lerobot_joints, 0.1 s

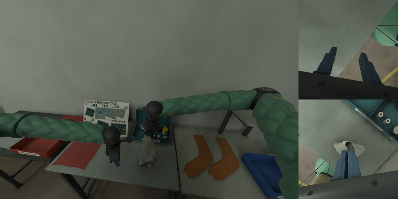R joints 92 38 -97 131 -104 77 -125, 579 -14 237, 18 15 -97, 64 -76 0, 3. L joints 91 51 -112 138 73 -75 8, 497 165 120, 1 0 -100, -98 -17 -1, 46. Torso joints 751. Camera 154 -3 716, 87 -4 -49, -5 -100 0
{"right_j1.pos": 92.0, "right_j2.pos": 37.7, "right_j3.pos": -96.8, "right_j4.pos": 130.7, "right_j5.pos": -103.9, "right_j6.pos": 76.8, "right_j7.pos": -125.3, "right_grip.pos": 3, "left_j1.pos": 90.8, "left_j2.pos": 51.3, "left_j3.pos": -112.4, "left_j4.pos": 137.5, "left_j5.pos": 73.1, "left_j6.pos": -75.1, "left_j7.pos": 8.5, "left_grip.pos": 42, "t1.pos": 750.6}

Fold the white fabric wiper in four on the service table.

{"right_j1.pos": 92.9, "right_j2.pos": 38.8, "right_j3.pos": -95.3, "right_j4.pos": 132.7, "right_j5.pos": -104.5, "right_j6.pos": 76.5, "right_j7.pos": -124.3, "right_grip.pos": 5, "left_j1.pos": 90.8, "left_j2.pos": 51.3, "left_j3.pos": -112.4, "left_j4.pos": 137.5, "left_j5.pos": 73.1, "left_j6.pos": -75.1, "left_j7.pos": 8.5, "left_grip.pos": 42, "t1.pos": 750.6}
